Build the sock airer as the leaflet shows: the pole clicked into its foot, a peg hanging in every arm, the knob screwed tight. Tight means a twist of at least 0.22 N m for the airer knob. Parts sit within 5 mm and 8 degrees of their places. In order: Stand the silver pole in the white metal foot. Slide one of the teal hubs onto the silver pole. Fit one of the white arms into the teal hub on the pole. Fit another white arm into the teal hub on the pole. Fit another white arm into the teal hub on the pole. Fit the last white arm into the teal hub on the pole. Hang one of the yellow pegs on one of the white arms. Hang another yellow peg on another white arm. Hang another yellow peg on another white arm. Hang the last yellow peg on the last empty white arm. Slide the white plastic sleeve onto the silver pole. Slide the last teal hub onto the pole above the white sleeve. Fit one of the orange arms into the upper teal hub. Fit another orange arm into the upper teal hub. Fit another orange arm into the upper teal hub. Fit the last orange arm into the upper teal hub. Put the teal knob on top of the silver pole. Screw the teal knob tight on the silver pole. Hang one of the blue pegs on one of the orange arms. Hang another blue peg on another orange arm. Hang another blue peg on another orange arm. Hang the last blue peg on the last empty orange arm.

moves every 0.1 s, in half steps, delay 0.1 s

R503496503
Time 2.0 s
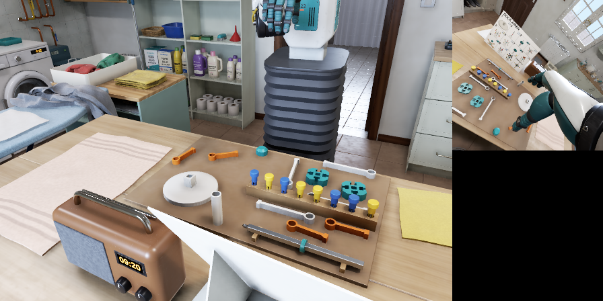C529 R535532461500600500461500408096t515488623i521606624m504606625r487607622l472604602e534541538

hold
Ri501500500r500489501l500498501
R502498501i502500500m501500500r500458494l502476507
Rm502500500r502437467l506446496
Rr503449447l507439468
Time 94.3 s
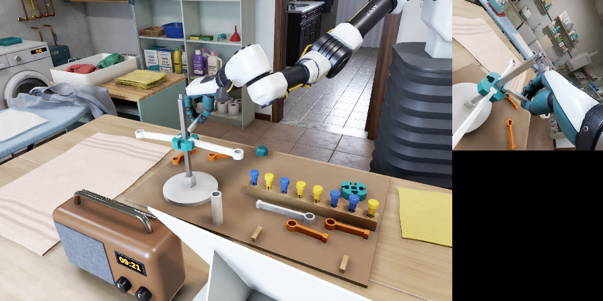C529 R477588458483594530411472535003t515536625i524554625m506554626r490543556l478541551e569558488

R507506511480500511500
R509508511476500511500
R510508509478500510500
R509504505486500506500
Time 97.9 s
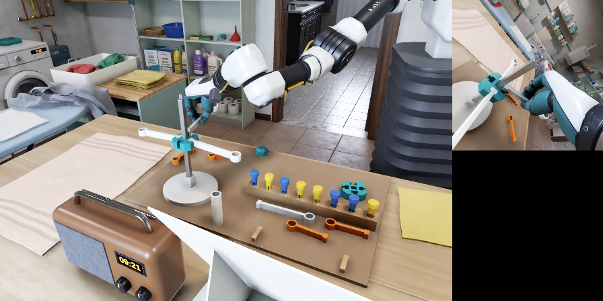C529 R478588457487595529413475542003t515536625i523554625m507553625r490543556l478542551e569555484

R507510511478500512500
R510510509478500512500
R511506505485500508500
R510500501492500500500
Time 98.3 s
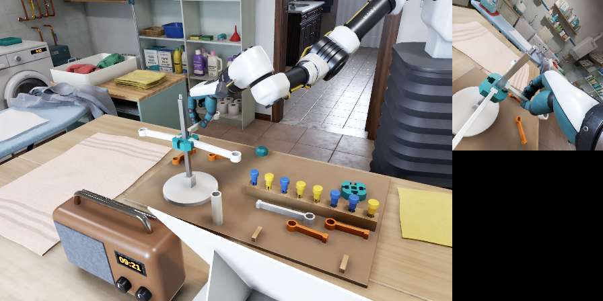C529 R478591458479597516415474546003t515536625i523554625m507553625r490543556l478542551e569562494

R506496500491500487500
R501496502487500475500
R494496506484500470500
R494498506483500472500
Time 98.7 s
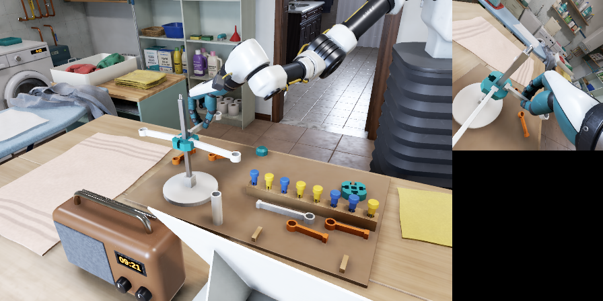C529 R479592458494599508412491547003t515536625i523554625m507553625r490543556l478542551e566558495

R496500505489500482500
R499502504
hold
hold
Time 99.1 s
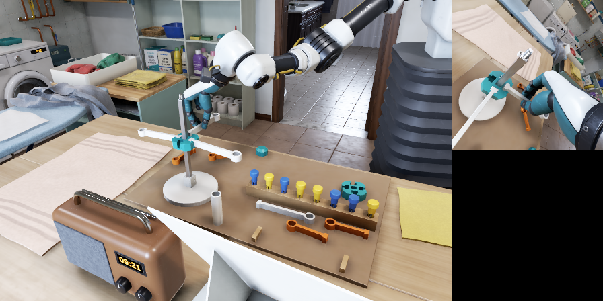C529 R478592458502600503412500548003t515536625i523554625m507553625r490543556l478542551e564555494

R504496501
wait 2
R504498501
R504502501
R504504501
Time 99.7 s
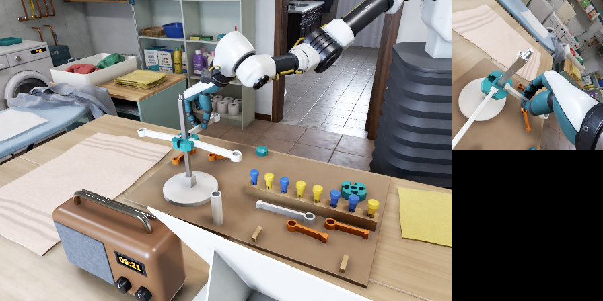C529 R478593458501600503412500548003t515536625i523554625m507553625r490543556l478542551e564556495

R504506501
R504504501t500517494i500494498m498490495
R503504503
hold
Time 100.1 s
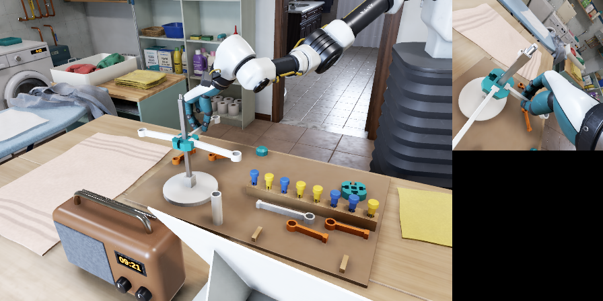C529 R478595458501600503412500548003t515536625i524554625m507553625r490543556l478542551e564556495

hold
R504496501
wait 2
Rt500508498i499497499m499495498
Rt501500500i500499500m500499500
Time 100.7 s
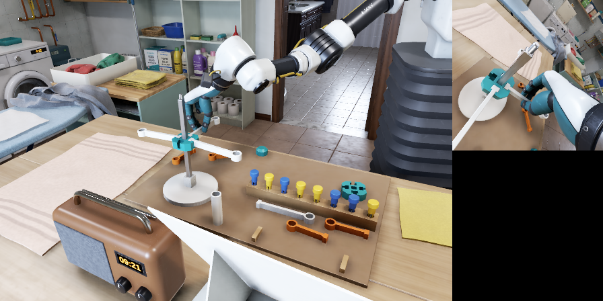C529 R478595458501600503412500548003t515536625i524554625m506554626r490543556l478542551e564556495

R502496501t500498500i500502500m500502500
Rt500496500i500504500m500504500
Rt500492499i501510499m500512499r500499502l500499501
Rt500493499i500510500r500496504l501498505
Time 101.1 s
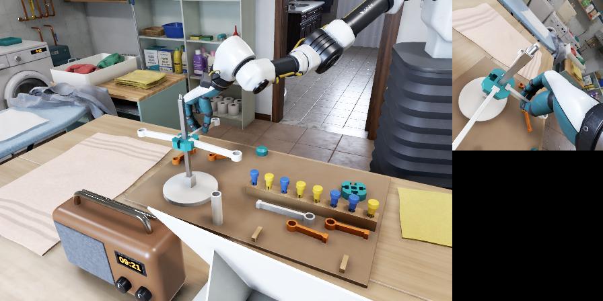C529 R478595458501600503412500548012t515531625i524559625m506559626r490543556l478542551e564556494

Rt500497499i500506500m500506500r500499505l500499503
Rr500499503l501498506
Ri499500500r500501505
Rt500501500
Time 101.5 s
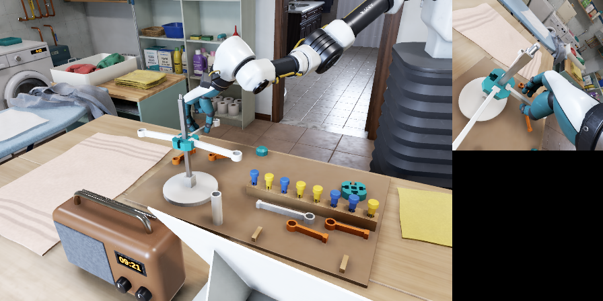C529 R478595458501600503412500548022t515528624i524565625m506565625r490541562l479539557e564556494

Rl500500502
Rr500500502
hold
R503492503r500499501
R503476503r500499501
R504458501
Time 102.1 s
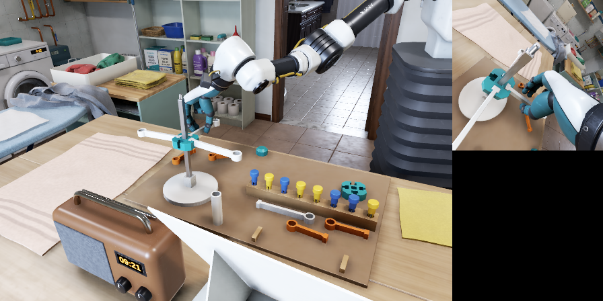C529 R478595458501600503412500548021t515529624i523565625m506565625r490541565l478539559e564556494

R509446499498496499500
R521446498499492498500
R549462498500482494500
R578486492501472490500
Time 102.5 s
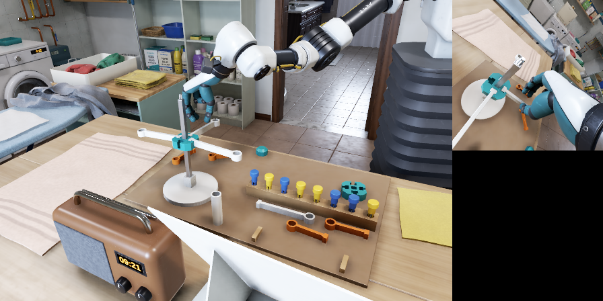C529 R480585457502600502410501544021t515529624i523565625m506565625r490540566l478539559e562556499

R600512489500460485500
R612528484499450483500
R618538482500444481500
R618544477500444479500
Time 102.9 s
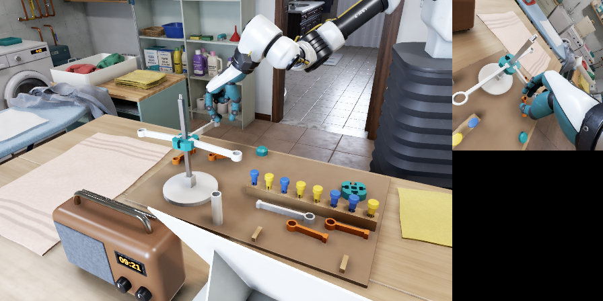C529 R501589454510599505402510516021t515529624i523565625m506565625r490540566l478539559e562561517

R608546476500454481500
R594542479498464485500
R573534487499476489500
R550522494500486494500
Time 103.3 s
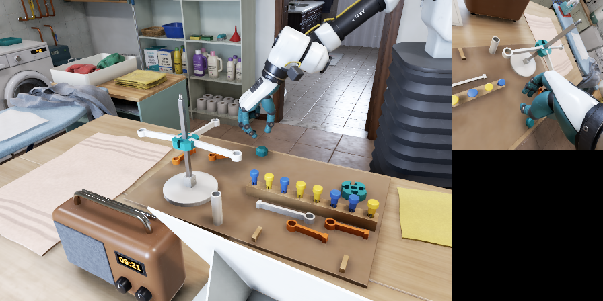C529 R522598450519598509403520485021t515529624i523565625m506565625r490540566l478539559e565565525

R526510497
hold
hold
hold
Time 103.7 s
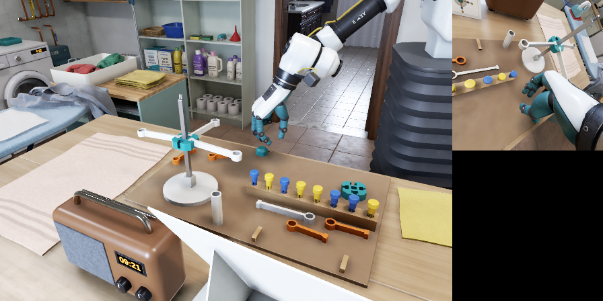C529 R526600450521597510404522482021t515529624i523565625m506565625r490540566l478539559e566566525

hold
hold
R501498496
hold
hold
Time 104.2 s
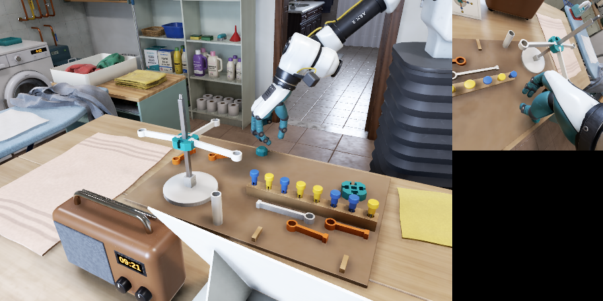C529 R526600450521597510404522482021t515529624i523565625m506565625r490540566l478539559e566566524

hold
B499499502
B497495509
B494489519
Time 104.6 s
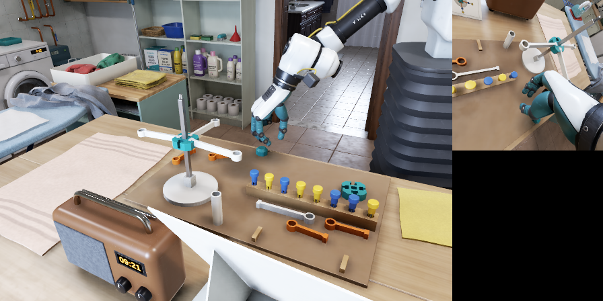C529 R526600448521597510404522481021t515529624i523565625m506565625r490540566l478539559e565566524

B491482529
B489477538
B487472545
B485468553
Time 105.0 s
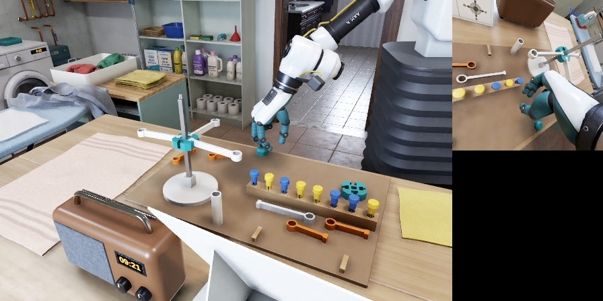C529 R525600440520597512407522471021t515529624i523565625m506565625r490540566l478539559e557566519

B483465558
B483464560
B482463562
B482463561
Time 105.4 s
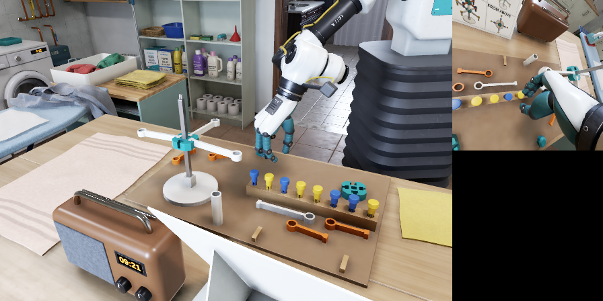C529 R527600426517597515413522456021t515529624i523565625m506565625r490540566l478539559e545566509

B483465558
B485466555
B486470550
B488475541
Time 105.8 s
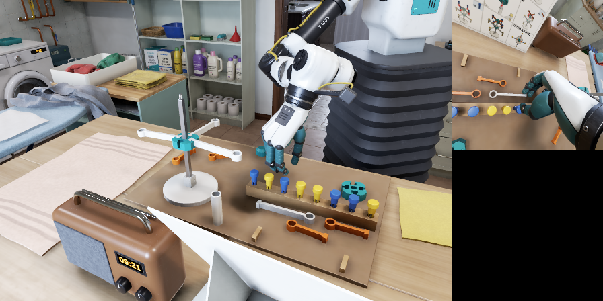C529 R531600413515597518421522442021t515529624i523565625m506565625r490540566l478539559e535567497

B490480533
B493486523
B496493513
hold
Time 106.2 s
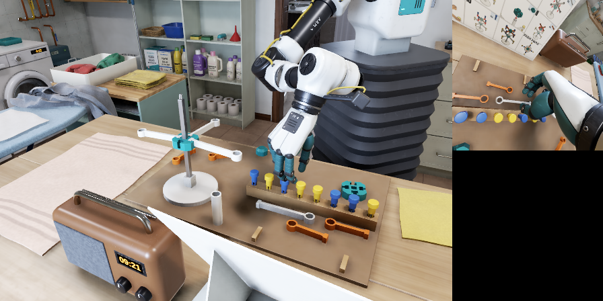C529 R533600407513597519426522437021t515529624i523565625m506565625r490540566l478539559e531567492

hold
hold
hold
hold
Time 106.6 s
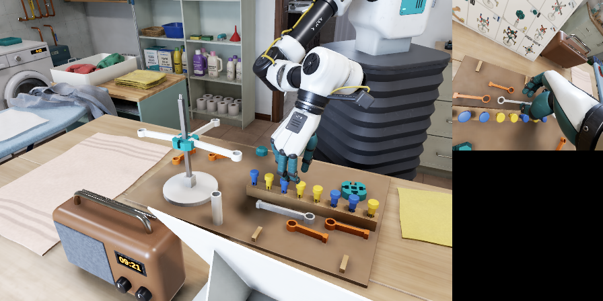C529 R534600407513597519426522437021t515529624i523565625m506565625r490540566l478539559e531567492

hold
hold
hold
hold
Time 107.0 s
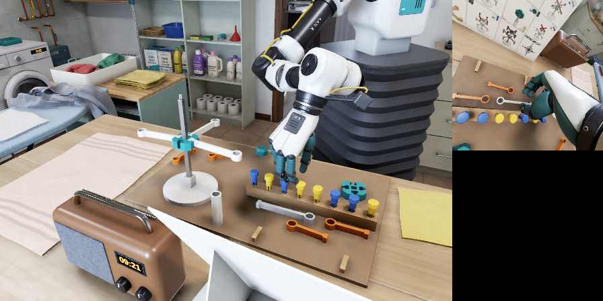C529 R533600407513597519426522437021t515529624i523565625m506565625r490540566l478539559e531566492

R495512503501494498500
R486530506504486495500
R473550513507476490500
R468562515508466486500
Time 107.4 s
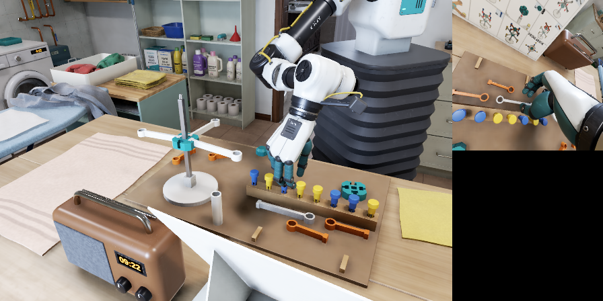C529 R531606408515596523433527431021t515529624i523565625m506565625r490540566l478539559e527564495

R468566515508462486500
R473560515508466488500
R480544511505476491500
R488528507504486495500
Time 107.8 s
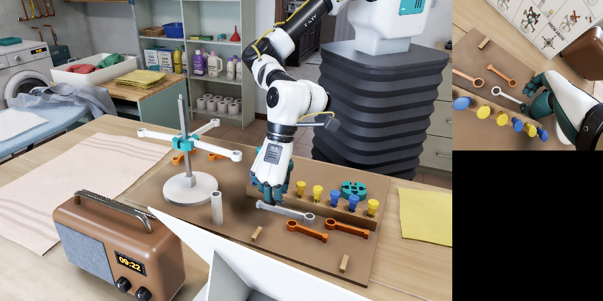C529 R525619411517593532453536419021t515529624i523565625m506565625r490540566l478539559e524561498

R495510503501494498500
R499502502
hold
R502496501500500500500
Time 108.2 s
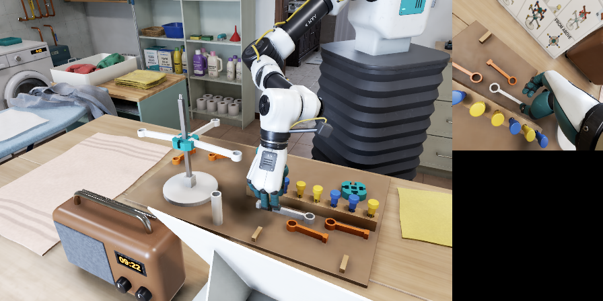C529 R524621412517593533456537418021t515529624i523565625m506565625r490540566l478539559e524561498

hold
hold
R504516501t500502500m500498499
R506534500t501507499i500497500m500496499r500500499l501500499
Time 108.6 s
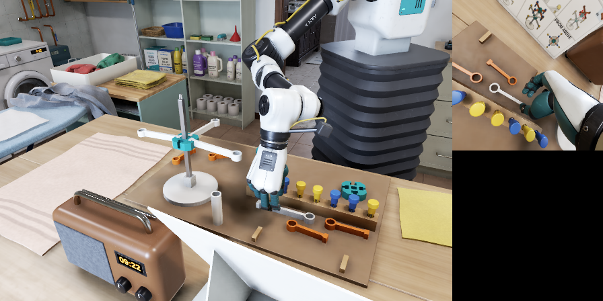C529 R524622412517593533456537418021t515529624i523565625m506564625r490540566l478539559e525562497

R506540502501500498500t500502500i500499500m500498500r499500500l501500500
R505532504t501507498i500496499m500497499r500500498l500500499
R503516503t499500500i500499500m500499500r500500501l500500501
Rt500498501m500501501
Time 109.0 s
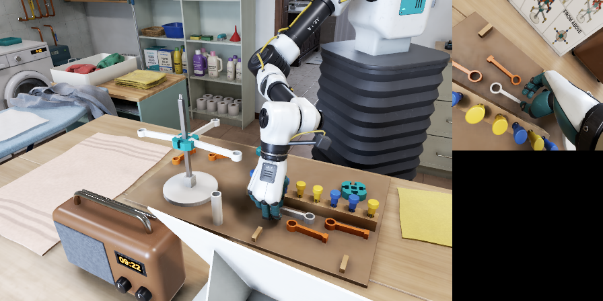C529 R525629412518592533457538418012t515534623i523562625m506561624r490540565l478539559e529567497

Rt500496502i500501501m500502501r500500501
hold
hold
Rt500499500
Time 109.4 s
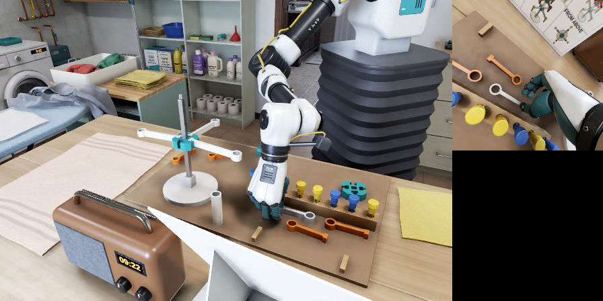C529 R524629412518593533457538418017t515531625i524563626m506563625r490540566l479539560e529567497

R501498502
R501500502
hold
R501498498
R499498496
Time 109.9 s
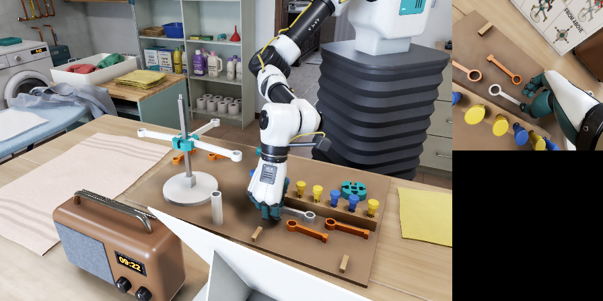C529 R524629412518593533457538418018t515530625i524563626m506563625r490540566l479539560e529567497

R498500493t500501499
R497500491t500502499
R496498486t500503499
R494498486
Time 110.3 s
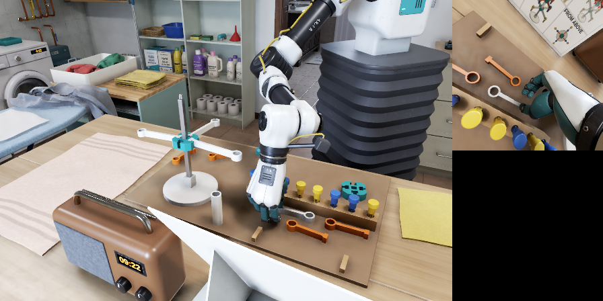C529 R523629410518592533457538418019t515529624i524563626m506563625r490540566l479539560e531568495

R495498488t500503500
R497500491
Rt500504500
R501500498t500505499
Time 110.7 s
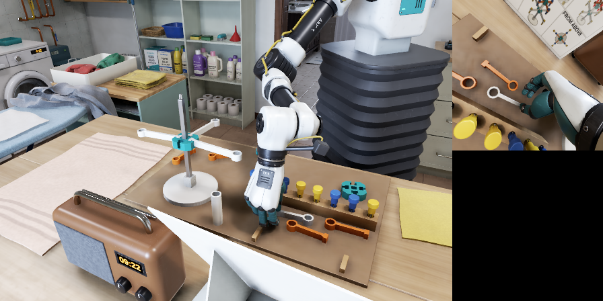C529 R522629408518592534457538418019t515529625i524563626m506563625r490540566l479539560e533568492

hold
Rt501505499
hold
R502496501t501502499i500502500m500502500
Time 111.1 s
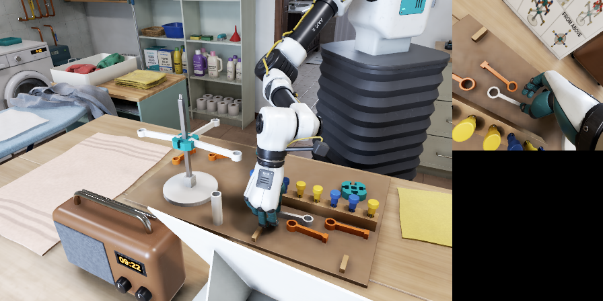C529 R522629407518592533457538418018t515530625i524563626m506563625r490540566l479539560e533568492

R502480501
R502464499497500503500
R504460501491498510500t500498500
R508470507486494519500t500497501
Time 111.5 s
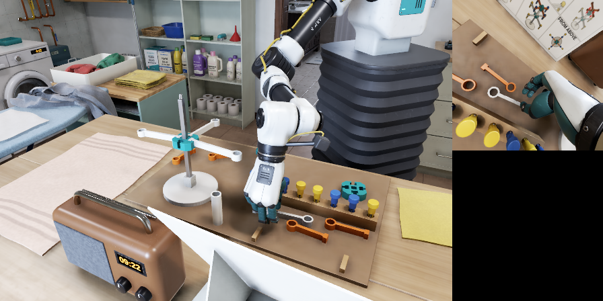C529 R522624407515594531456535417018t515532624i524565626m506565625r490540566l479539560e530566494

R513478512479492527500
R518484516474492532500
R521486519471490535500
R523488520472490536500
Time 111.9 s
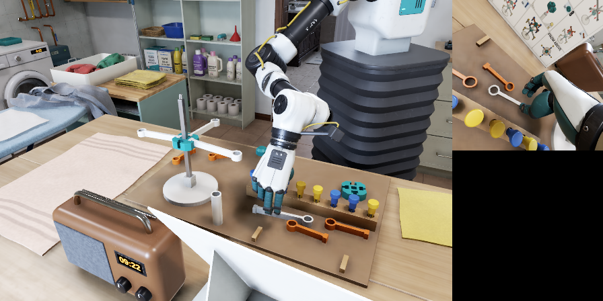C529 R524621409493599515456510411021t515529625i524565626m506565625r490540566l479539560e527567505

R523490515476492530500
R519492512483494522500
hold
R504498501497500503500
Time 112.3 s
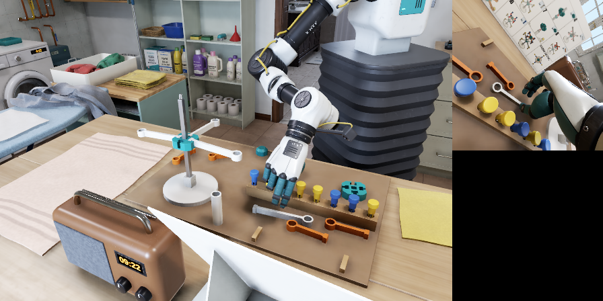C529 R527620411477597502460492409021t515529625i524565626m506565625r490540566l479539560e530572512

hold
hold
hold
R500514500
